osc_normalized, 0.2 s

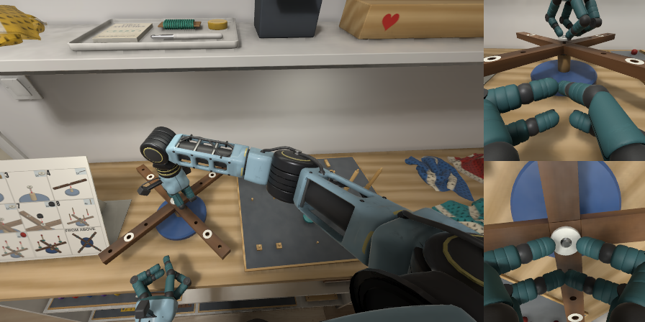R 524 -2 94, 0 0 -100, 95 30 0, 17, tips 18 -15 109, 19 18 109, -19 7 108, -19 -6 108. L 360 74 79, 94 -35 -4, -35 -94 0, 0, tips 1 0 132, 19 -13 105, -19 -13 106, -19 13 105. Base. Head -24 46. Camera 126 -32 624, 64 -28 -72, -41 -91 0

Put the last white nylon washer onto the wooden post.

[0.001, 0.005, -0.025, 0.000, 0.000, 0.000, 0.96, 0.000, 0.000, 0.000, 0.000, 0.000, 0.000, 0.000, 0.000, 0.000, 0.000, 0.000, 0.000, 0.000, 0.000, 0.000, 0.000, 0.000, 0.000, 1.00, 0.000, 0.000, 0.000, 0.000, 0.000, 0.000, 0.000, 0.000, 0.000, 0.000, 0.000, 0.000, 0.000, 0.000, 0.000, 0.000, 0.000]
